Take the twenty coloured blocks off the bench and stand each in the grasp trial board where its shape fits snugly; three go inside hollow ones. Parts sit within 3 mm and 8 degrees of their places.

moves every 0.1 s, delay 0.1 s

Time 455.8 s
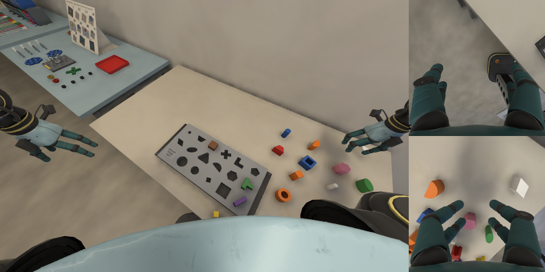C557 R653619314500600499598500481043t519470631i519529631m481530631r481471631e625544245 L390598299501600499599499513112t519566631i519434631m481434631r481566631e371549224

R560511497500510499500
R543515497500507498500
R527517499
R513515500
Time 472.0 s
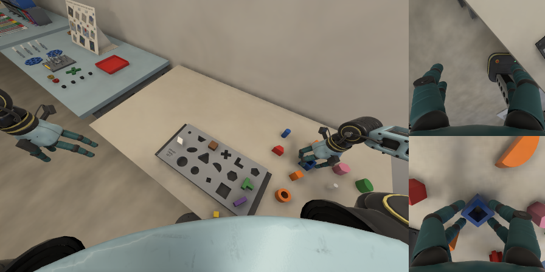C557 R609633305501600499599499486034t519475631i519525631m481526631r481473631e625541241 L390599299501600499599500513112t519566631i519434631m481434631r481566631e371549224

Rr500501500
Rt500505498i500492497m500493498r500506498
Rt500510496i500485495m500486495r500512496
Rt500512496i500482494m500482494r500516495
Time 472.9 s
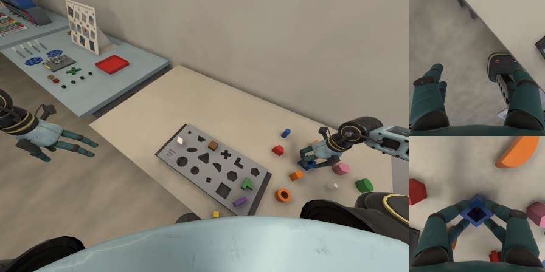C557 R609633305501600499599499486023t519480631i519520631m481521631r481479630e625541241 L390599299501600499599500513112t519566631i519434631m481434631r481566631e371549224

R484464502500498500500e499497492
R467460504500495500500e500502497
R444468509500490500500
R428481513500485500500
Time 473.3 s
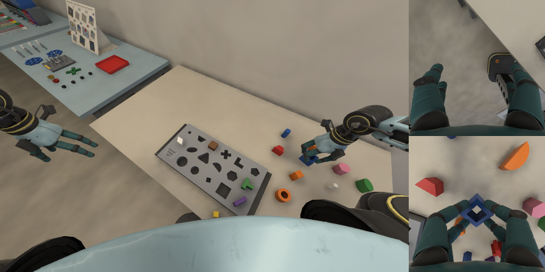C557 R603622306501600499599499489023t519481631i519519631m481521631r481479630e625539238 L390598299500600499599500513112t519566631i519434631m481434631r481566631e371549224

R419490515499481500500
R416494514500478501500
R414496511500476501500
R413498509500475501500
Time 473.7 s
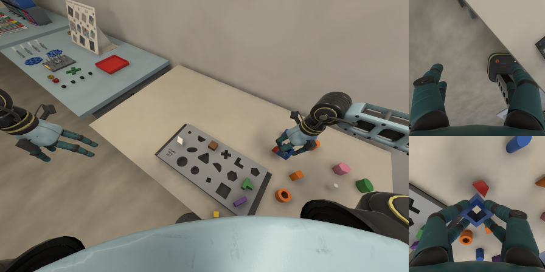C557 R577618311502600499599498511023t519481631i519519631m481520631r481479630e625547252 L390598299500600499599500513112t519566631i519434631m481434631r481566631e371549224

R414499509500475501500e470540572
R416499511500475501500e460536572
R418498512501476501500
R421498512501477501500
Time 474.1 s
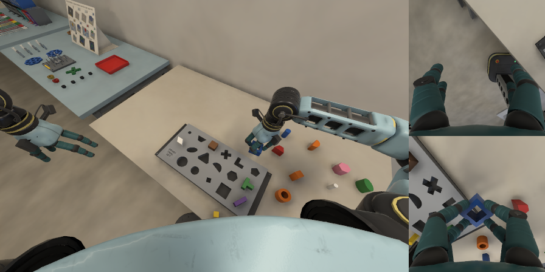C557 R548618315502600499592499539023t519481631i519519631m481520631r481479630e617561275 L390598298500600499599500513112t519566631i519434631m481434631r481566631e372549224

R427498512501481501500
R435499511501485500500
R448499508501490500500
R462500505500494501500
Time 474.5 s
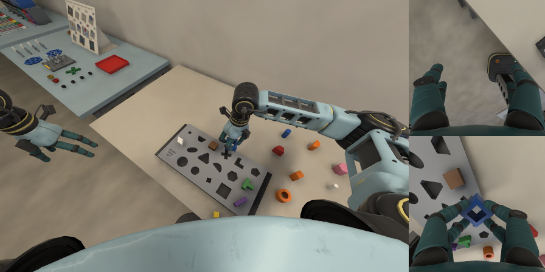C557 R525617319502600500582499558022t519481631i519519631m481520631r481479630e599568294 L390599298501600499599500513112t519566631i519434631m481434631r481566631e372549223

R478500502
hold
hold
R501500500501500501500
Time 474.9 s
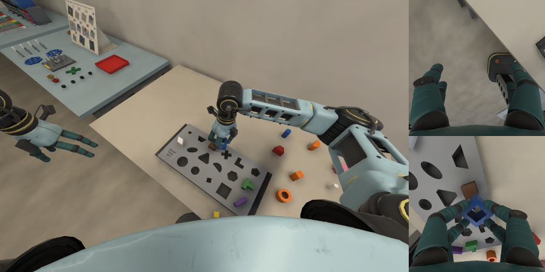C557 R517617320502600499580499561022t519481631i519519631m481520631r481479630e590570299 L390599298501600499599499513112t519566631i519434631m481434631r481566631e372549223

hold
hold
B498502496
B494509486
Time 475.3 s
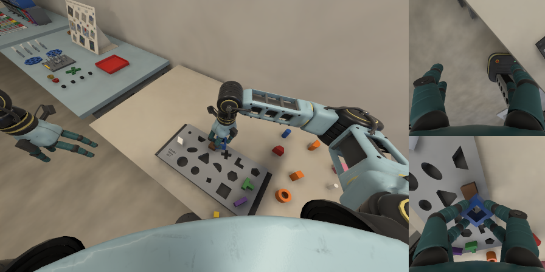C557 R517617320501600500580499561022t519481631i519519631m481520631r481479630e590570299 L390599298501600499599499513112t519566631i519434631m481434631r481566631e372549223

B488518471
Ri501485495m501485495r501515495 B481527457
B476535445
B473541435
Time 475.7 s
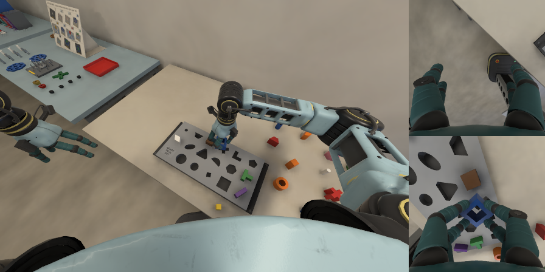C557 R516618320501600500580499561022t519481631i519519631m481520631r481479630e589570302 L390598298500600499599500513112t519566631i519434631m481434631r481566631e373549221

B471545429
Rt499509497i501485495m501485495r501515495 B470546427
R500500500i501485495m501485495r501515495 B471545429
Ri501485495m501485495r501515495 B473542434
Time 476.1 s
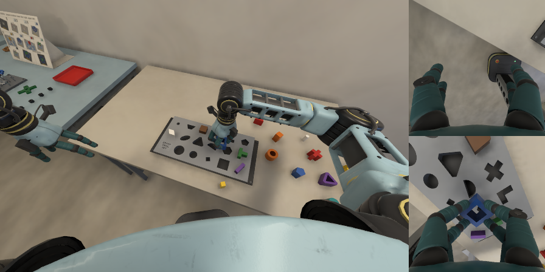C557 R517617321501600500580499561023t519481631i519519631m481520631r481479630e590570304 L390599298501600499599499513112t519566631i519434631m481434631r481566631e374549222

Ri501485495m501485495r501515495 B476536443
Ri501485495m501485495r501515495 B481528454
Ri501485495m501485495r501515495 B486520468
Ri501485495m501485494r501515495 B493511483
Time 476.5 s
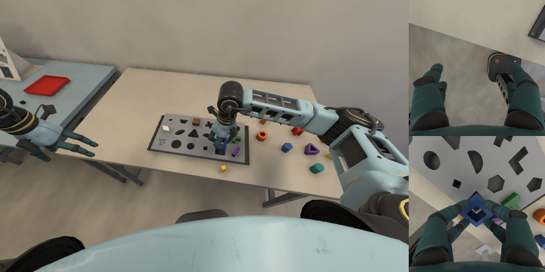C557 R517617321501600500580499561023t519481631i519519631m481520631r481479630e591570302 L391599299501600499599499513112t519566631i519434631m481434631r481566631e373549224

Ri501485495m501485494r501515495
Ri501485494m501485494r501515494
Ri501485495m501485495r501515495
Ri502485495m501485495r501515495
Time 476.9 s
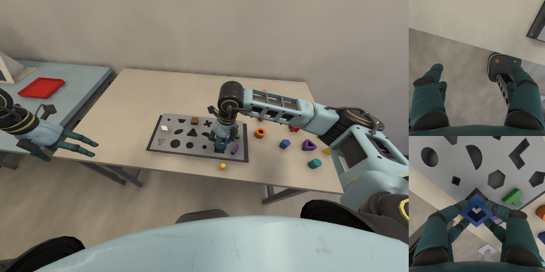C557 R517618320501600500580499561023t519481631i519519631m481520630r481479630e590570299 L390599298501600499599500513112t519566631i519434631m481434631r481566631e372549224

Ri502485495m502485495r502515495
Ri502485495m502485495r502515495
Ri502485495m502485495r502515495
Ri502485495m502485495r502515495
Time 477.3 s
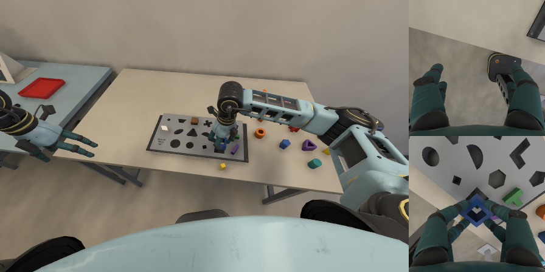C557 R517617320501600500580499561023t519481631i519519631m481520631r481479630e590570299 L390599298501600499599499513112t519566631i519434631m481434631r481566631e372549224

Ri502485495m502485495r502515495
Ri502485494m502485494r502515494
Ri502485494m502485494r502515494
Ri502485495m502485495r502515495
Ri502485495m502485495r502515495
R501504500i502485495m502485495r502515495
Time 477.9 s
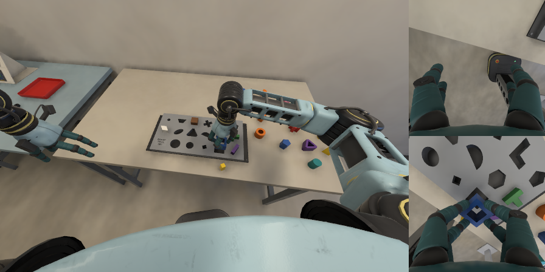C557 R517617320501600500580499561023t519481631i519519631m481520630r481479630e590570299 L390599298501600499599499513112t519566631i519434631m481434631r481566631e372549223

R500511501500499500500i502485495m502485495r502515495
R499517501i502485495m502485495r502515495
R500520501i502485495m502485495r502515495
R501517500i502485495m502485495r502515495
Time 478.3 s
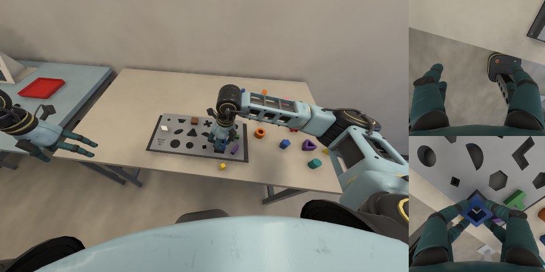C557 R516621321501600500579499561023t519481631i519519631m481520630r481479630e589571299 L390599298501600499599499513112t519566631i519434631m481434631r481566631e372549223

R501512499i502485495m502485495r502515495
R501506499i502485495m502485495r502515495
Ri502485495m502485495r502515495
Ri502485495m502485495r502515495
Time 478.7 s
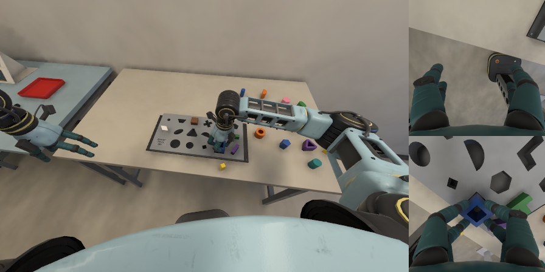C557 R516625321501600500579499561023t519481631i519519631m481520630r481479630e589573298 L390599298501600499599499513112t519566631i519434631m481434631r481566631e372549223

R501500500i502485495m502485495r502515495
Ri502485495m502485495r502515495
Ri502485495m502485495r502515495
Ri502485495m502485495r502515495
Ri502485495m502485495r502515495
Ri502485495m502485495r502515495
Ri502485495m502485495r502515495
Ri502485495m502485495r502515495
Ri502485495m502485495r502515495
Ri502485495m502485495r502515495
Ri502485495m502485495r502515495
R502500499i503485495m502485495r502515495
Ri503485495m503485495r503515495
Ri503485495m503485495r503515495
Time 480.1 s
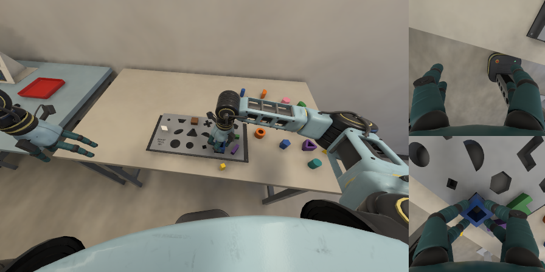C557 R516626321501600500579499561023t519481631i519519631m481520630r481479630e589573298 L390599298501600499599499513112t519566631i519434631m481434631r481566631e372549223

Ri503485495m503485495r503515495
R501499499i503485495m503485495r503515495
Ri503485495m503485495r503515495
Ri503485495m503485495r503515495
R501499499500499500500i503485495m503485495r503515495
R500500499497497497500i503485495m503485495r503515495
R499501500494496495500i503485495m503485495r503515495
R498502500493497494500i503485495m503485495r503515495
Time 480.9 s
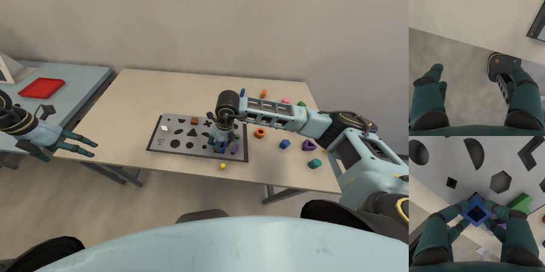C557 R516626321503600498578499563023t519481631i519519631m481520630r481479630e589573299 L390599298501600499599499513112t519566631i519434631m481434631r481566631e372549224

R498503501i503485495m503485494r503515494
Ri503485495m503485494r503515494
R500502501501500500500i503485495m503485495r503515495
R501503498505500504500i503485495m503485495r503515495
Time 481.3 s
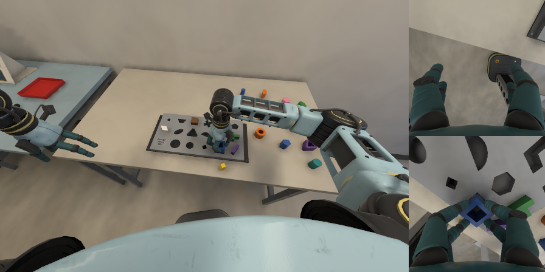C557 R516627321507599493577499564023t519481630i519519631m481520630r481479630e585573300 L390599298501600499599499513112t519566631i519434631m481434631r481566631e372549223

R502504497507500506500i503485495m503485495r503515495
R502504496506500505500i503485495m503485495r503515495
Ri503485495m503485495r503515495
R501500499i503485495m503485495r503515495
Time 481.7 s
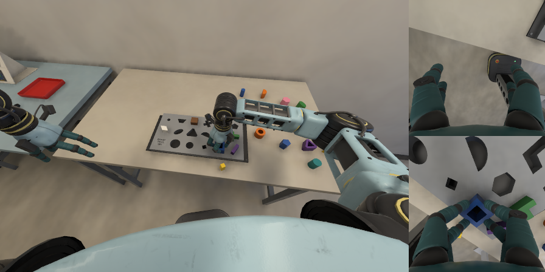C557 R516628321502600499577498564023t519481630i519519631m481520630r481479630e588574299 L390598298501600499599499513112t519566631i519434631m481434631r481566631e372549224

Ri503485495m503485495r503515495
R501499500500500501500i503485495m503485495r503515495
Ri503485495m503485495r503515495
Ri503485495m503485495r503515495
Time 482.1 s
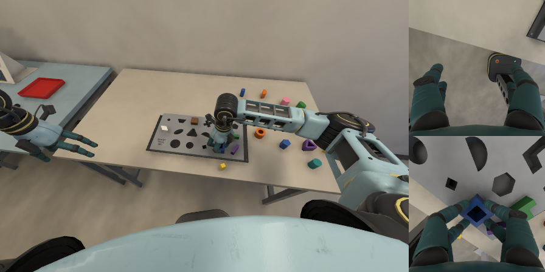C557 R516628321502600500577499564023t519481630i519519631m481520630r481479630e589574298 L390599298501600499599499513112t519566631i519434631m481434631r481566631e372549223

Ri503485495m503485495r503515495
Ri503485495m503485495r503515495
Ri503485495m503485495r503515495
R500501499i503485495m503485495r503515495
R500502499i503485495m503485495r503515495
R500503499i503485495m503485495r503515495
Ri504485495m503485495r503515495
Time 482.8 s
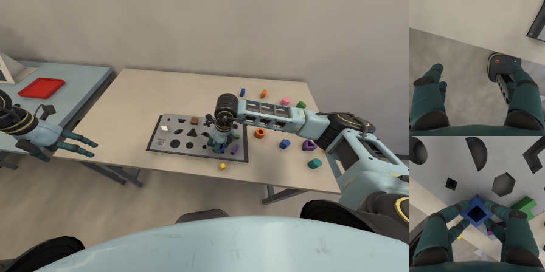C557 R516628321502600500577499564023t519481630i519519631m481520630r481479630e589574298 L390599298501600499599499513112t519566631i519434631m481434631r481566631e372549223

Ri504485495m504485495r503515495
Ri504485495m504484495r504515495
Ri504485495m504484495r504515495
Ri504485495m504484495r504515495
Ri504485495m504484494r504515495
Ri504485495m504484494r504515495
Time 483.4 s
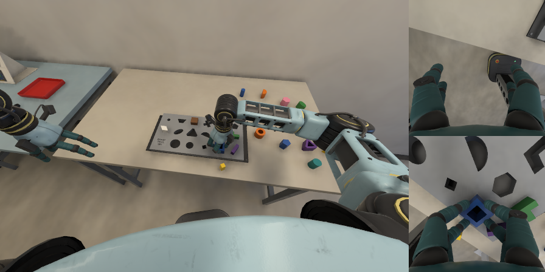C557 R516629321502600500577499564023t519481630i519519631m481520630r481479630e589574298 L390599298501600499599499513112t519566631i519434631m481434631r481566631e372549224

Ri504485495m504484494r504515495
Ri504485495m504484494r504515495
Ri504485494m504484494r504515494
R501503499i504485494m504484494r504515494
R501506498i504485495m504485494r504515495
R501508499i504485495m504485494r504515495
R501508499i504485495m504485494r504515495
Ri504485495m504485494r504515495
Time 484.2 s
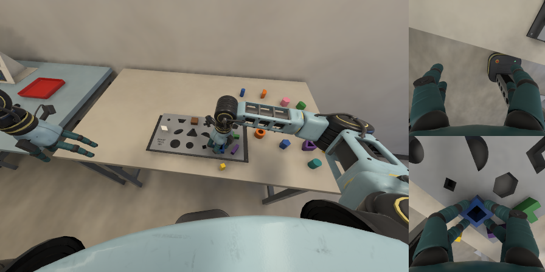C557 R516630321501600500577499564023t519481630i519519631m481520630r481480630e589575298 L390599298501600499599499513112t519566631i519434631m481434631r481566631e372549224

Ri504485495m504485495r504515495
Ri504485495m504485495r504515495
Ri504485495m504485495r504515495
Ri504485495m504484495r504515495
Ri504485495m504484495r504515495
Ri504485495m504484494r504515495
Ri503486495m503485495r503514495
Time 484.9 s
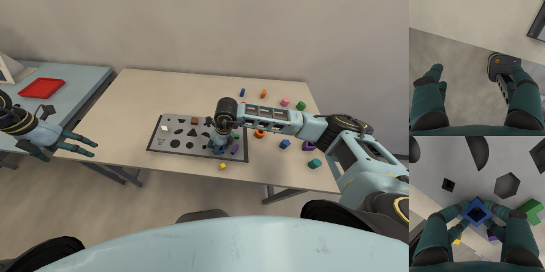C557 R516632321501600500577499564023t519481630i519520631m481520630r481479630e589575298 L390599298501600499599499513112t519566631i519434631m481434631r481566631e372549224

Rt499504499i502493498m502493498r502507498
R502499499t500499500i500501500m500501500r500499500
R502498499t500498500i500502500m500502500r500498500
R501497498t500496500i500504500m500504500r500496500
Rt500490500i500510500m500509500r500491500
R501498499t499489500i500511500m500510500r500489501
R502492499t499493500i500508500m500507500r500493501
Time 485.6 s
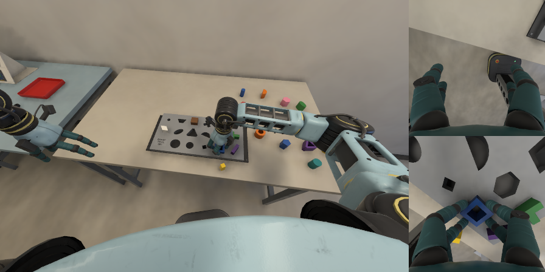C557 R516631321501600500577499564032t519476631i519524631m481525631r481475630e589575298 L390599298501600499599499513112t519566631i519434631m481434631r481566631e372549223

R503482499i500503500m500503500r500498500
R513472499r500501500
R529465501500501500500
R549469502
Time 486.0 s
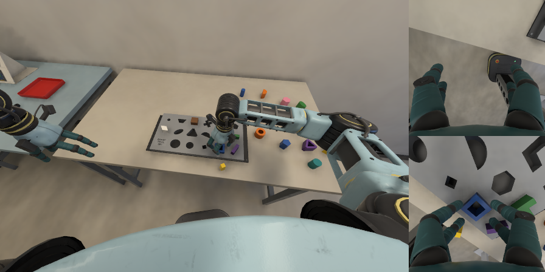C557 R517626321501600500577499564046t518469631i519531631m481531631r481469631e590573298 L390599298501600499599499513112t519566631i519434631m481434631r481566631e372549223

R567479503500502500500
R578491502500503500500
R582499502500503500500
R583501502500503500500
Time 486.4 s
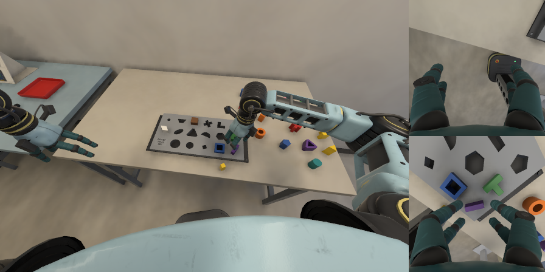C557 R536618322501600501578499563046t518469631i519531631m481531631r481470631e605566289 L390599298501600499599499513112t519566631i519434631m481434631r481566631e372549223

R582501502500504499500
R582500502500504499500
R583501502499504499500
R584501502500504499500
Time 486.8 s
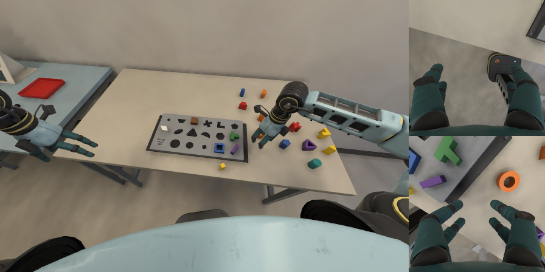C557 R563619323500600501580499559046t518469631i519531631m481531631r481470631e619558271 L390598298501600499599499513112t519566631i519434631m481434631r481566631e372549224

R582500501500504499500
R582501501500504499500
R582502503
R578503503500503499500
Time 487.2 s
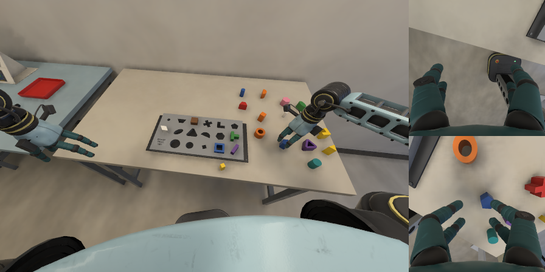C557 R590619324500600500583500556046t518469631i519531631m481531631r481470631e624550257 L390598298501600499599499513112t519566631i519434631m481434631r481566631e371549224

R570503503
R555505502
R539507502
R524508502501501499500
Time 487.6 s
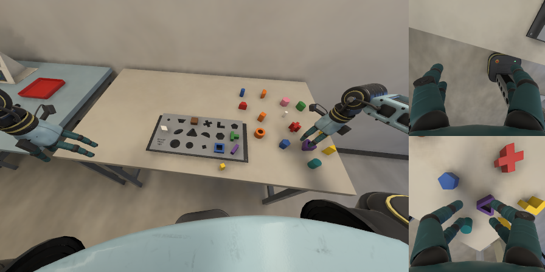C557 R614621326500600500584500554046t518469631i519531631m481531631r481470631e625547252 L390598298501600499599499513112t519566631i519434631m481434631r481566631e371549224

R512507501
R505505500
R501502500500500500500
R500501499
